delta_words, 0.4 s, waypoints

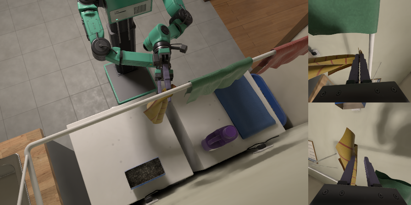R 99 923 349, 2 -3 -100, 100 0 2, 28. L 91 737 323, 12 -3 -99, -1 -100 3, 3. Camera 2245, 5 94 34, 100 -6 0

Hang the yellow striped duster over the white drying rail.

R up 1 near 4 tipaway 0 L left 1 close 3
